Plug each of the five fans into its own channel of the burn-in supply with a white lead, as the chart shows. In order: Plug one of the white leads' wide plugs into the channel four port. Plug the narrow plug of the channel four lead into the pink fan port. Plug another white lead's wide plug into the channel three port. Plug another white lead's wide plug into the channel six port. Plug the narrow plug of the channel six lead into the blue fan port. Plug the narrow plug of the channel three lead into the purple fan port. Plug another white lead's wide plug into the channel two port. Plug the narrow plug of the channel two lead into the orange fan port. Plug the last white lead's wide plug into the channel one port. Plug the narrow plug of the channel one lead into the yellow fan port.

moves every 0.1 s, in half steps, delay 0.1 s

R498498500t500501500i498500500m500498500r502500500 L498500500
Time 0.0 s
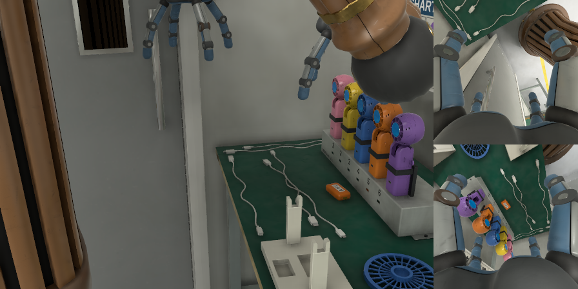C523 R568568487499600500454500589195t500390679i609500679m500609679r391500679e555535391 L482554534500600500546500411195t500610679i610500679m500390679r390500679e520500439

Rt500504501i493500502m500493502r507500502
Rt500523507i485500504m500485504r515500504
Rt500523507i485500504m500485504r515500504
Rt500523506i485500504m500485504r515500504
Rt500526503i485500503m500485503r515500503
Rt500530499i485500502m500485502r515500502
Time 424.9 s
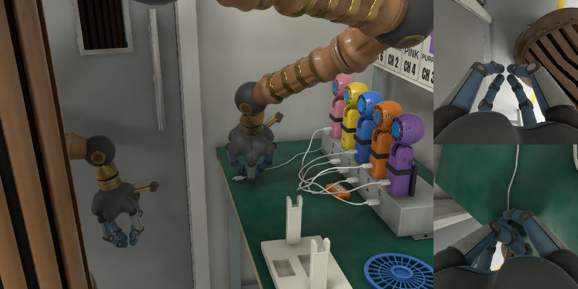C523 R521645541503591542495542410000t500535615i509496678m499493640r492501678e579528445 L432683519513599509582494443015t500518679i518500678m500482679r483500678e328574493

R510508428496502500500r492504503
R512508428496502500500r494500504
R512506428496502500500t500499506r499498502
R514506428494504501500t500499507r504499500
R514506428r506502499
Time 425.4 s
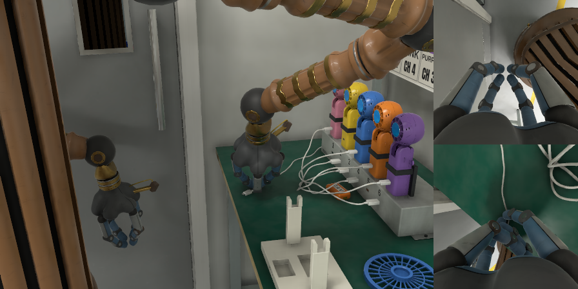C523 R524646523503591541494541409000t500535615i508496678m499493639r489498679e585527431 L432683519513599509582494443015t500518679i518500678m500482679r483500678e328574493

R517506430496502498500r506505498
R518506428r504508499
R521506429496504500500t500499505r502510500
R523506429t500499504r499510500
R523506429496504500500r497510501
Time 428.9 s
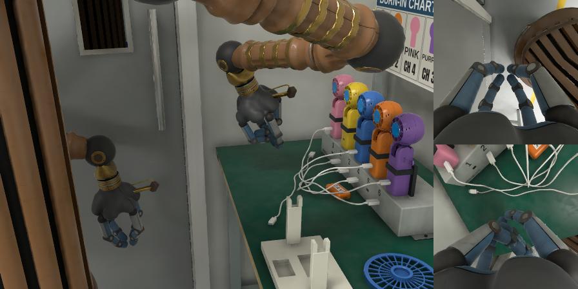C523 R539625548543589512415545472000t500535615i509500679m499493640r490500679e567541455 L432683519513599509582494443015t500518679i518500678m500482679r483500678e328574493

R522510578503532494500
R526512576503532494500
R539520568504526496500e434498563
R553530559504520496500t500499505e439498551
R559534544504514498500t500499504e449504536
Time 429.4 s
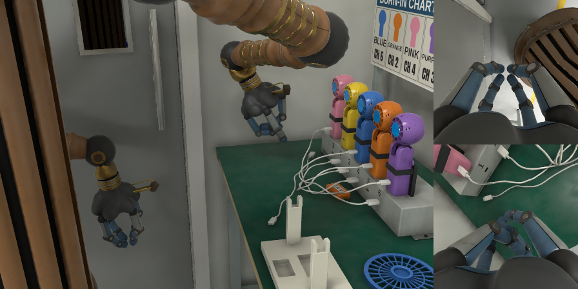C523 R547629569549587498413549498000t500535615i509500679m499493640r490500679e549542475 L432683519513599509582494443015t500518679i518500678m500482679r483500678e328575493

R557534528504508500500e461508526
R548530519t500499505
R536522514504500498500t500499506
R519510506t500500507
hold
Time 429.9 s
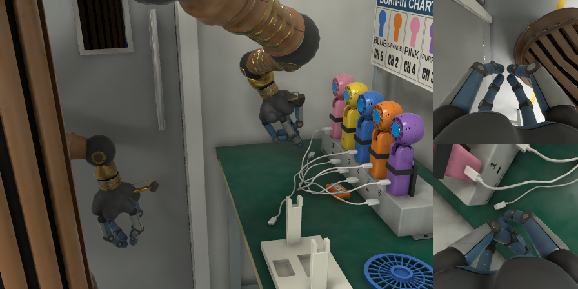C523 R561638577549587495413549506000t500535615i509500679m499493639r490500679e537543482 L432683519513599509582494443015t500518679i518500678m500482679r483500678e328574493

R502498498502500500500
Rt500499507
Rt500499505
R502498498t500498504
R517506494
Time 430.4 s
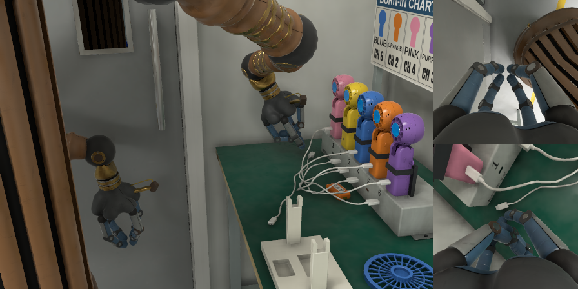C523 R562639578549587496413550507000t500535615i509500679m499493640r490500679e537543482 L432683519513599509582494443015t500518679i518500678m500482679r483500678e328574493

R533512492t500499505
R539514492t500500506
R534514494t500500507
R522512496
R510510495
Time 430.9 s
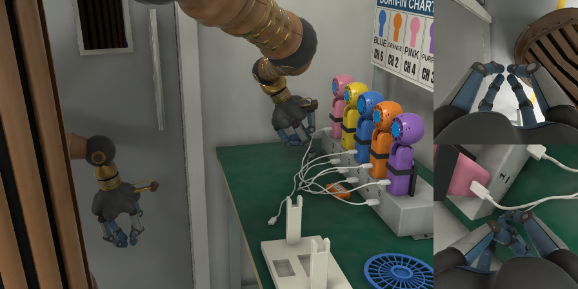C523 R571643577549587495413550507000t500535615i509500679m499493639r490500679e537545482 L432683519513599509582494443015t500518679i518500678m500482679r483500678e328574493

R504510496t500499507
R502514496t500499505r499501500
R500514496i502502501r497503500
R496514496i503505501r495505501
R490514497i504508502r494508502
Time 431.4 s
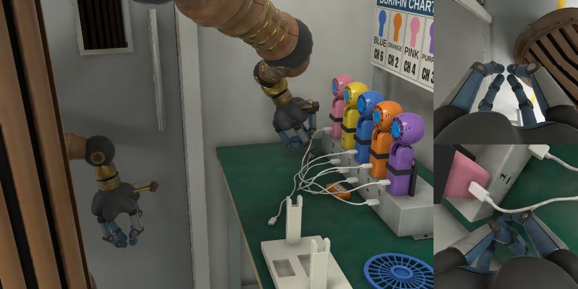C523 R571644577550587496414550507000t500535615i508497678m499493640r491497678e535545482 L432683519513599509582494443015t500518679i518500678m500482679r483500678e328574493

R480512498500496502500t500499506i506510503r494510503
R460512502500494504500r497510502
R444512504501492506500
R432512507499488508500
R432502507501488508500t500499507i499499500r502495500
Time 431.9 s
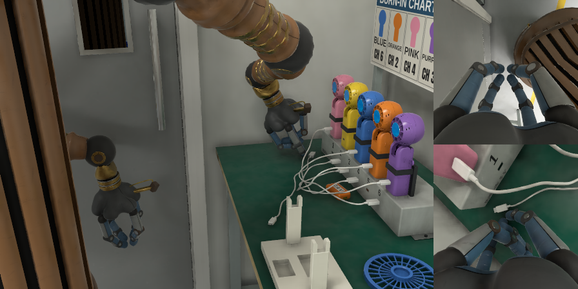C523 R563645578548588498412548502000t500535615i511502679m499493639r490503678e535546482 L432683519513599509582494443015t500518679i518500678m500482679r483500678e329575493

R430502505501488508500t500499505i498497500r502493501e500500500
R432502503499486508500i496496499r504490499e496498502
R432500503499484508500i497498499r503493499e498500498
R436496501501482508500i498501499r501499499
R454476499500484504500t500499506i499504499r500504500
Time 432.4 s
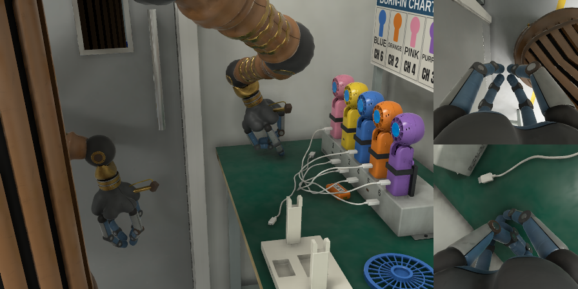C523 R544646581542591504410542490000t500535615i509497679m499493640r491493679e536547482 L432683519513599509582494443015t500518679i518500678m500482679r483500678e328575493

R475460495500486502500i500504500r499506500
R489466489502480498500t500500507i501502500
R494484481502474496500i501500500
R495494476501468494500r500501500
R497494476503466494500t500499505
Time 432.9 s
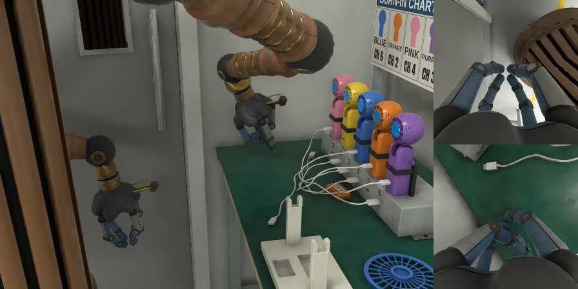C523 R538639578542590514415544472000t500535615i509501679m499493640r490499679e544545476 L432683519513599509582494443015t500518679i518500678m500482679r483500678e328575493

R495494476503466494500e543490467
R495494476503464492500
R497494476505464493500
R497494476505466493500t500499506
R499494476505466493500t500499507
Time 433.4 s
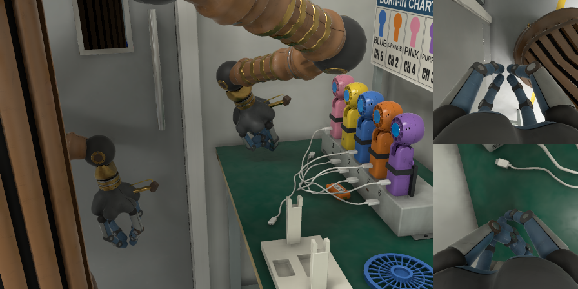C523 R537638573540586532432551448000t500535615i510500679m499493639r490500679e557543466 L432683519513599509582494443015t500518679i518500678m500482679r483500678e328574493

R497494476506464495500
R500494478506466495500
R500494480506470495500
R498496482504476498500t500499505
R499496486504484498500t500499504
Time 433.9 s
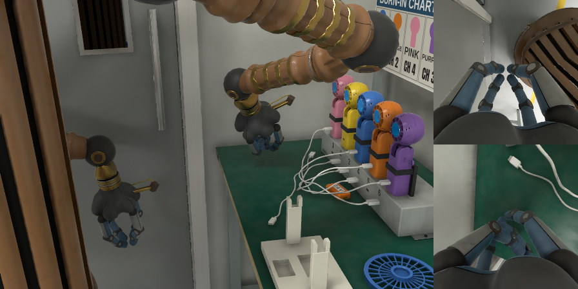C523 R536637568533582547454557432000t500535615i510500679m499493640r490500679e567541456 L432683519513599509582494443015t500518679i518500678m500482679r483500678e328574493

R499498492502492500500
Rt500499505
Rt500499506
R500498498500500500500t500500507
hold
R504496498500508500500
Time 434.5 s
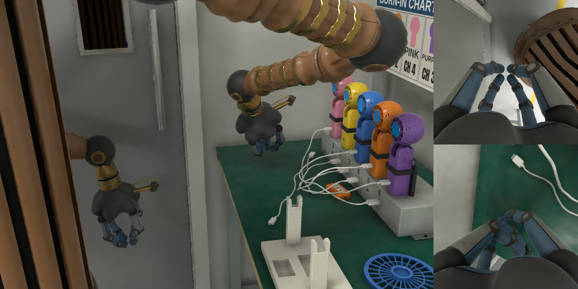C523 R536636567530581550458558430000t500535615i510500679m499493639r490500679e570540453 L432683519513599509582494443015t500518679i518500678m500482679r483500678e328574493

R506496499500518500500t500499507e488504515
R508496501498526502500t500499505
R510496501498532502500
R512498501498534502500
R512496501498534502500
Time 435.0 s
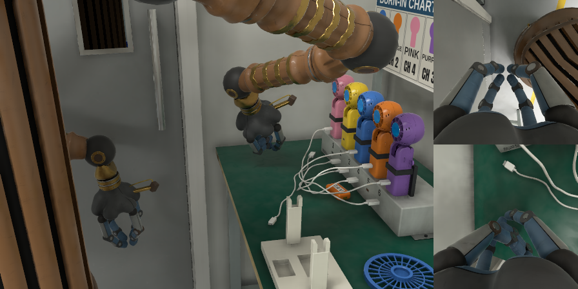C523 R539636567538582543445557439000t500535615i510500679m499493640r490500679e566541456 L432683519513599509582494443015t500518679i518500678m500482679r483500678e328574493

R512496501498534502500t500499506
R514496501498534502500t500499507
R514496502496534502500
R514496502496534502500
R514498502498534500500
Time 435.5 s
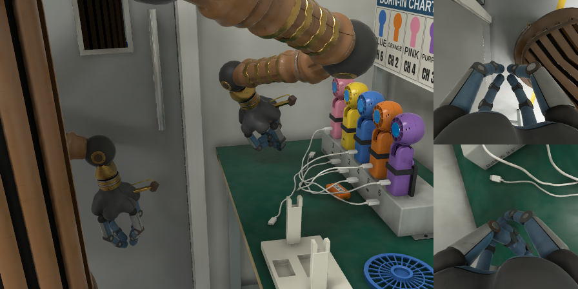C523 R543636568546584527426554459000t500535615i510500679m499493639r490500679e559545462 L432683519513599509582494443015t500518679i518500678m500482679r483500678e328574493

R518500500498534500500t500499505
R520504502500534502500t500499504e471502529
R522506502500534502500
R526506501500534502500t500499505
R526508499500534502500t500499506
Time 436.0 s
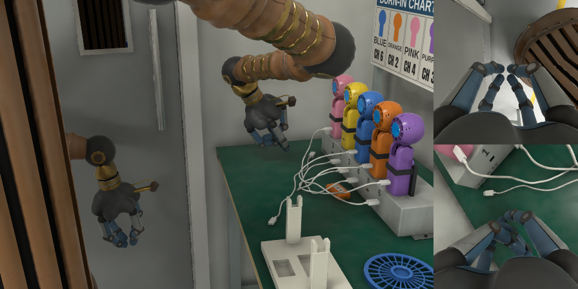C523 R548637568551586509416552484000t500535615i510500679m499493640r490500679e552546470 L432683519513599509582494443015t500518679i518500678m500482679r483500678e328574493

R524508499500532502500t500500507
R520506500500528500500
R516504500500522500500
R514502499500516500500t500499507
Rt500499505
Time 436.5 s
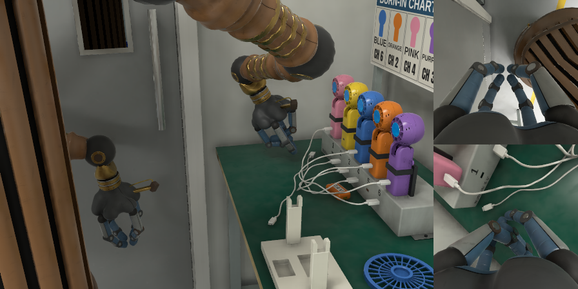C523 R555639569550587494414550509000t500535615i510500679m499493640r490500679e544548475 L432683519513599509582494443015t500518679i518500678m500482679r483500678e328574493

Rt500498504
hold
Rt500499505
R502500498t500499506
R515504494500502500500t500500507
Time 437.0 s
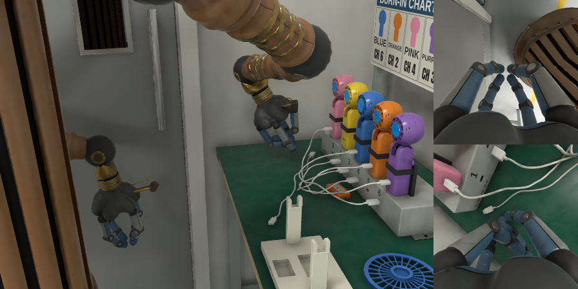C523 R556639569549587493414550511000t500535614i510500679m499493639r490500679e543548476 L432683519513599509582494443015t500518679i518500678m500482679r483500678e328574493

R531510493500504500500
R539512490502504500500
R539512490502504500500t500499507
R531512493t500499505
R517510494
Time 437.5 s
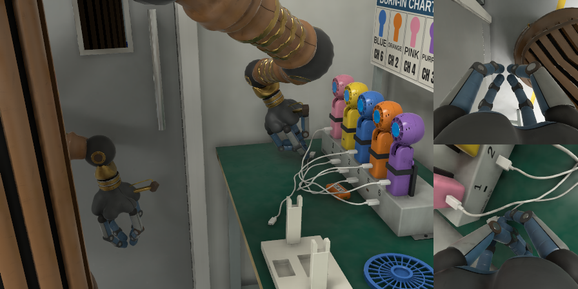C523 R565643567549587491415550515000t500535615i510500679m499493640r490500679e544549475 L432683519513599509582494443015t500518679i518500678m500482679r483500678e328574493

R508510495500500500500
R504510496
R500508498t500499506
R500508498t500499507
R498508496i501500501r499502500
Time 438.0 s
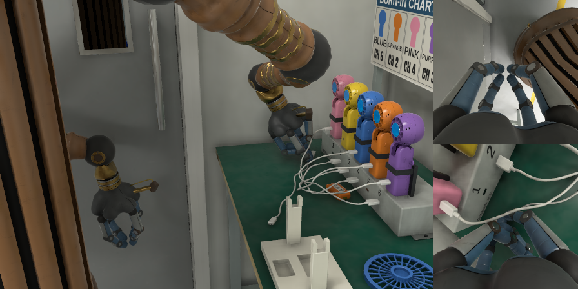C523 R566646567549587491414550514000t500535615i509500678m499493639r491499679e543550475 L432683519513599509582494443015t500518679i518500678m500482679r483500678e328574493

R494506497i501502501r498503501
R484506500500498502500i502504502r498506501
R472504503500494502500t500499505i503506502r498508501
R452504507500490504500i504510503r497510502
R439506509501486506500i504510502r497510502e494500505
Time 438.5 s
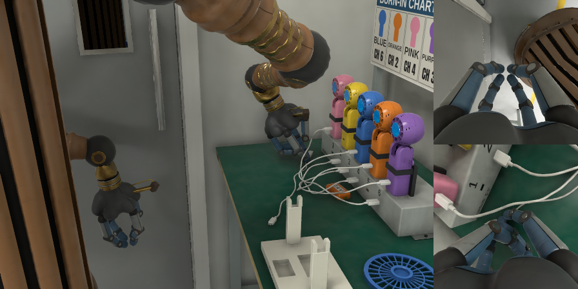C523 R563646568549587493414550512000t500535615i509497679m499493640r491499678e542550475 L432683519513599509582494443015t500518679i518500678m500482679r483500678e329575493

R432506507501486506500
R430506507501486506500
R428508506501486506500
R430506501499486506500
R434502499499486506500
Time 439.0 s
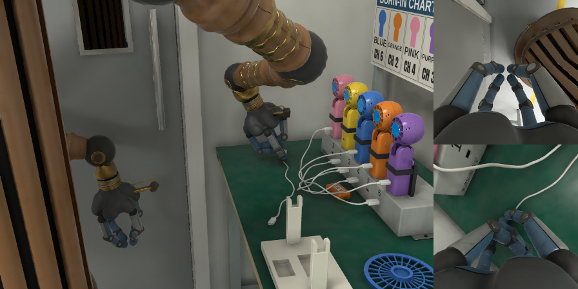C523 R545645571547588499412547501000t500535614i510500679m499493639r491501679e541551476 L432683519513599509582494443015t500518679i518500678m500482679r483500678e328575493

R439494496501488506500
R461480494500488504500
R485468494500484500500i499494499r500493500
R497472492502476498500t500499505i497493498r501492499
R499486490502470496500e532486482
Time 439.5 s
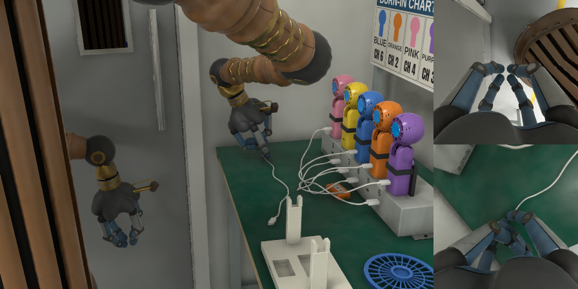C523 R535641571545589506412545488000t500535615i511503680m499493640r489503680e543551474 L432683519513599509582494443015t500518679i518500678m500482679r483500678e328575493

R499492490501468494500t500499506
R497492490501466494500
R497492488501464494500t500500507
R499492488503464494500
R499494488504466496500
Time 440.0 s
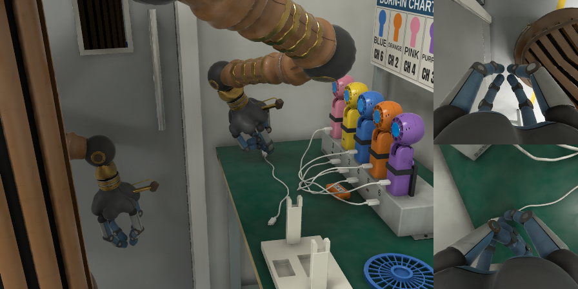C523 R535638569546586522423551461000t500535615i510500679m499493639r490500679e553548468 L432683519513599509582494443015t500518679i518500678m500482679r483500678e328574493

R499494488504466496500t500499505
R501494488506466495500
R501494488506466495500
R501492488504468496500
R501494488504470498500t500499506e530478477
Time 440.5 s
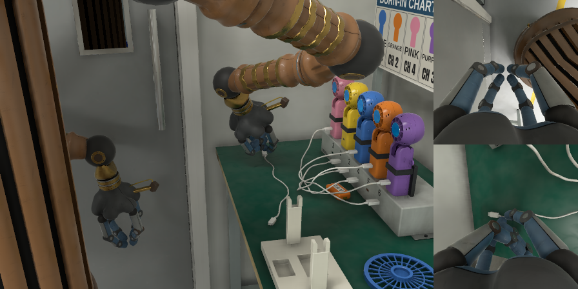C523 R535637567540583540442556441000t500535615i510500679m499493640r490500679e563545459 L432683519513599509582494443015t500518679i518500678m500482679r483500678e328574493

R499496492504476498500t500499507e524482479
R499496494502482498500
hold
hold
Rt500499505
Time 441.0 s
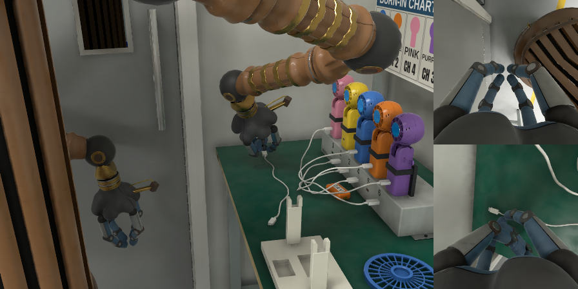C523 R534636566534581547453558433000t500535615i509500679m499493640r490500679e568541454 L432683519513599509582494443015t500518679i518500678m500482679r483500678e328574493

Rt500499504
Ri503500500r498500500
R500498498502498500500t500499505
Rt500499506
R500498498500500500500t500500507
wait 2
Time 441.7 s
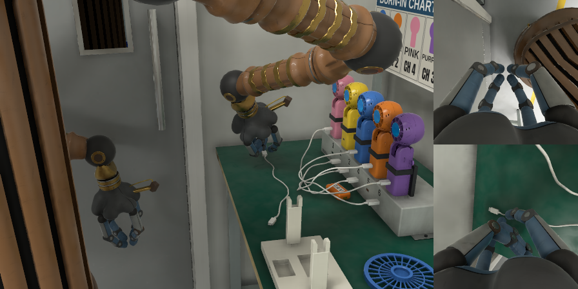C523 R534636566534581548454558433000t500535615i512500679m499493639r488500679e568541454 L432683519513599509582494443015t500518679i518500678m500482679r483500678e328574493

Rt500499507
Rt500499505
Rt500498504
hold
Rt500499505
Rt500499506
Rt500500507
hold
R500500498500492500500
R502500500500482500500t500499507
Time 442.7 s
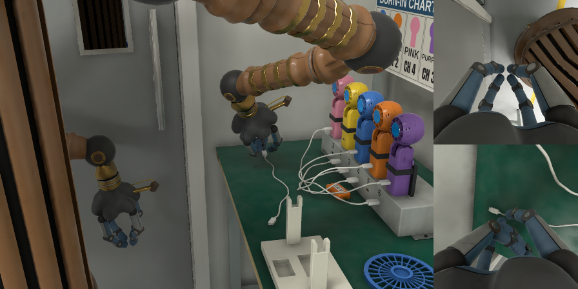C523 R534636566534581548454558433000t500535615i512500679m499493639r488500679e568541454 L432683519513599509582494443015t500518679i518500678m500482679r483500678e328574493

R502502502500476500500t500499505
R502504502500472500500
R502506504502468502500
R500504504502466502500
R502504504500466500500t500499506
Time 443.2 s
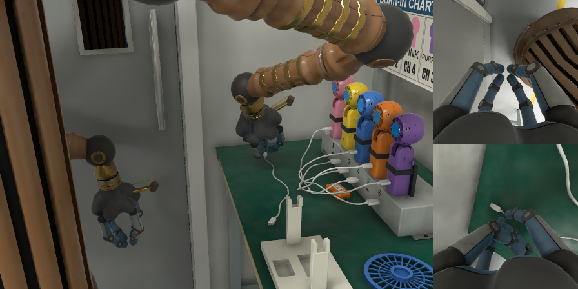C523 R534638568522581554471559424000t500535615i512500679m499493640r488500679e572537451 L432683519513599509582494443015t500518679i518500678m500482679r483500678e328574493

R502504504500468500500t500499507
R502504504500470502500
R500502502500474502500
R502502502500480502500
R500502500500484502500t500499505
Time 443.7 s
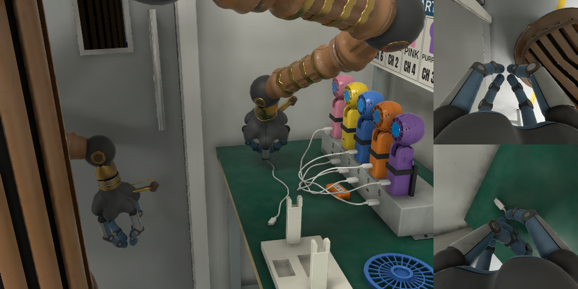C523 R534639569506581558494559419000t500535615i512500679m499493640r488500679e575529450 L432683519513599509582494443015t500518679i518500678m500482679r483500678e328574493

R500500498500490500500t500499504
hold
R500498498t500499505
Rt500499506
R500500498t500500507
R500510504
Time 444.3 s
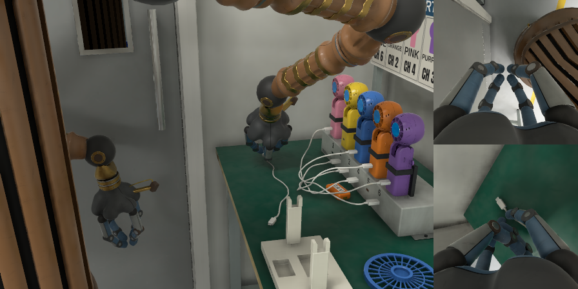C523 R534640570501581558500558419000t500535615i512500679m499493639r488500679e575527451 L432683519513599509582494443015t500518679i518500678m500482679r483500678e328574493

R501520510
R501520512t500499507
R499518510t500499505
R499514508t500498504
R501510508
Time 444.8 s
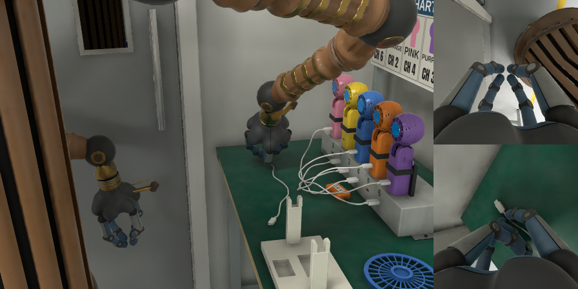C523 R534645573500581558500558419000t500535615i512500679m499493640r488500679e573530454 L432683519513599509582494443015t500518679i518500678m500482679r483500678e328574493

R499504510t500499505
R499502510t500499506i500501501r498501501
R499506506t500500507i501502502r497502502
R498510500i501503502r495503503
Ri504504502r494504503
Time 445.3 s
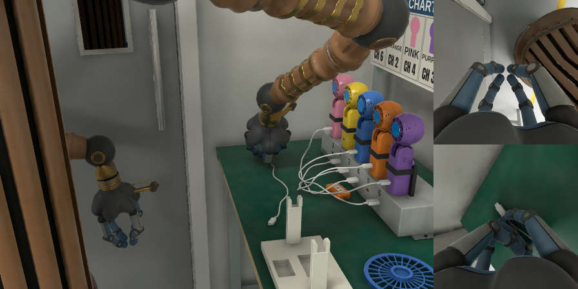C523 R535646576501581558500558419000t500535615i510499678m499493639r489499678e571530456 L432683519513599509582494443015t500518679i518500678m500482679r483500678e328574493

Ri506505503r492505504
Rt500499505i508507504r491506505
hold
Ri490501494r511501493
Ri487501492r513500492
Rt500499506
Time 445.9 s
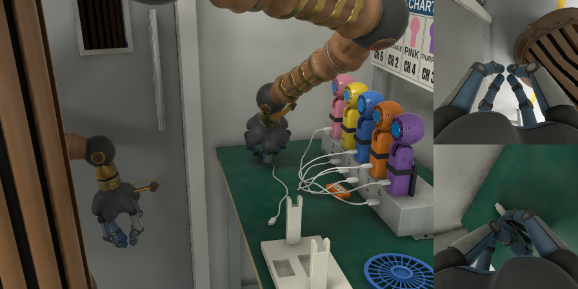C523 R534646576501581559500559419000t500535615i510499678m499493640r490499678e571531456 L432683519513599509582494443015t500518679i518500678m500482679r483500678e328574493

Rt500499507i488502493r512502493
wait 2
Rr511503493
Rt500499505i489503493
hold
Ri489503494
Rr511503494
Rt500499506
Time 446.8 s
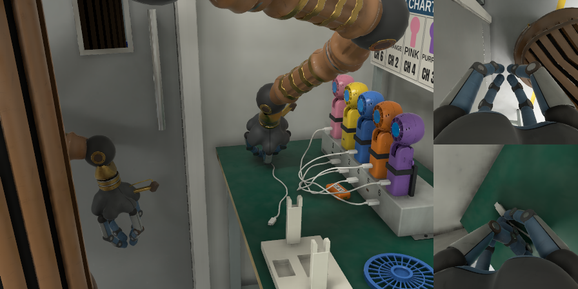C523 R534646576501581559500559419000t500535615i510498678m499493640r490498677e571531456 L432683519513599509582494443015t500518679i518500678m500482679r483500678e328574493

Rt500499507
R498506498
R500490496500504500500
R499470492500510500500i490503494
R501458486500518500500t500499505i489500494r511500494
R502458482500522500500t500499504i489499493r511499493
R501474486500514500500i489500493
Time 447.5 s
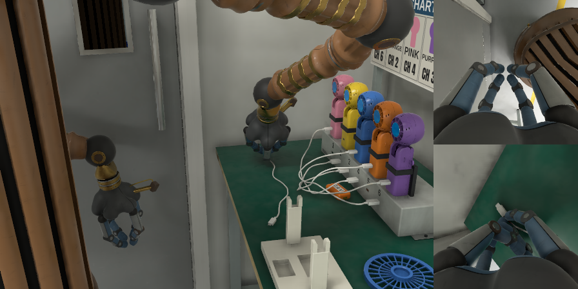C523 R535641574505581558493559419000t500535615i510501678m499493640r490501678e573530454 L432683519513599509582494443015t500518679i518500678m500482679r483500678e328574493

Rt500499505r511500493
Rt500499506
R500500498t500500507
R500496496500502500500
R503488492500510500500
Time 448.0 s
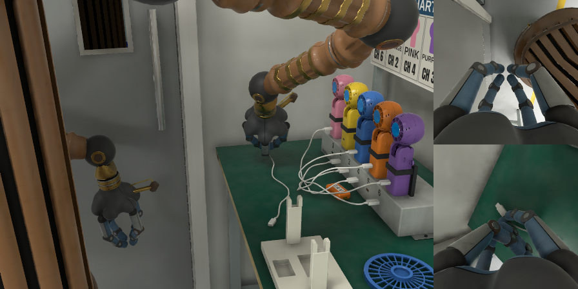C523 R535638573509581558488558420000t500535615i510501678m499493639r491501678e573530453 L432683519513599509582494443015t500518679i518500678m500482679r483500678e328574493

R505480487500520500500
R506472483500528500500
R508466481500532500500
R510464481500534500500
R510466481500536498500
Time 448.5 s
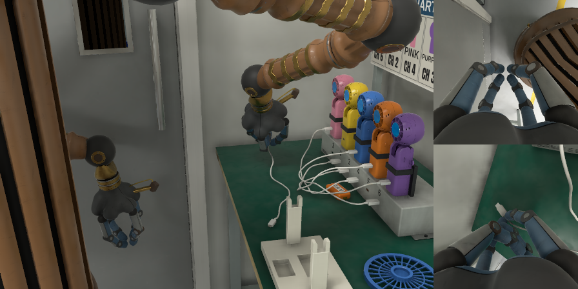C523 R537632570520581555472558423000t500535615i510501678m499493640r491501678e574531451 L432683519513599509582494443015t500518679i518500678m500482679r483500678e328574493

R510466481500538498500
R512466479500538498500
R516468478500536498500
R522474478500536498500
R528480477500538500500
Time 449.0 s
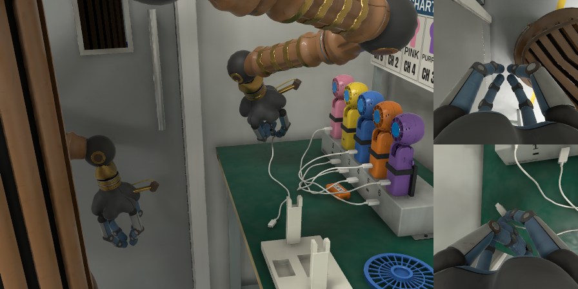C523 R541623564537581545448558437000t500536615i510501678m499493639r491501678e573532452 L432683519513599509582494443015t500518679i518500678m500482679r483500678e328574493

R531484475500538500500
R533484474500536498500
R533486474498536498500
R534486476498536500500
R535488474500536498500
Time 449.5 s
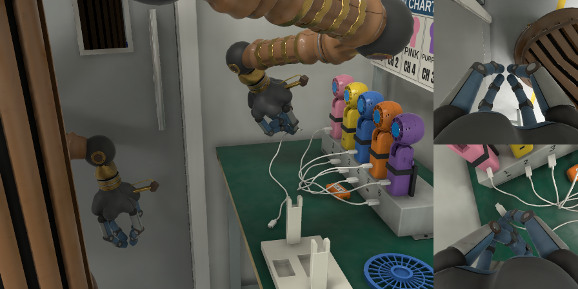C523 R551619557550581530430558459000t500536615i510501678m499493640r491501678e572534453 L432683519513599509582494443015t500518679i518500678m500482679r483500678e328574493

R535488474500536498500e493502509
R534494476500534498500e493502509
R534514482500528500500
R535536484500522500500
R531548487500514498500
